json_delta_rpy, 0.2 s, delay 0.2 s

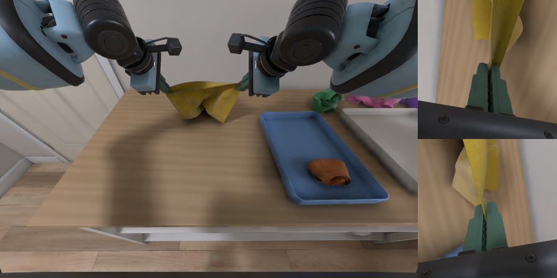R 622 -99 946, 63 23 -74, 76 -1 65, 2. L 640 135 931, 57 -13 -81, -82 1 -58, 2. Base. Head 0 49. Camera 239 0 1147, 66 0 -75, 0 -100 0

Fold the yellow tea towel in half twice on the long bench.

{"right": {"position": {"x": -17.9, "y": 0.3, "z": -17.5}, "rotation": {"roll": 0.1, "pitch": 2.4, "yaw": -0.1}, "grip": 0.03}, "left": {"position": {"x": -16.1, "y": -0.5, "z": -15.5}, "rotation": {"roll": 0.4, "pitch": 3.8, "yaw": -0.1}, "grip": 0.01}}
